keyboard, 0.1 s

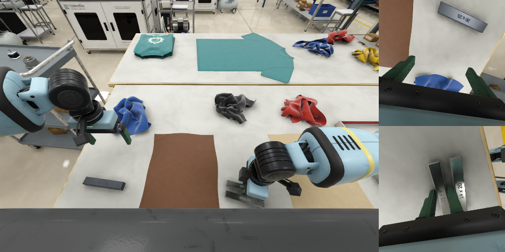R 193 524 144, 0 100 -1, -28 -1 -96, 25. L -262 415 263, 0 100 0, -100 0 0, 110. Base. Head 0 52. Camera 1361, 0 79 62, 100 0 0

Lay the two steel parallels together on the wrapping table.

R> r3
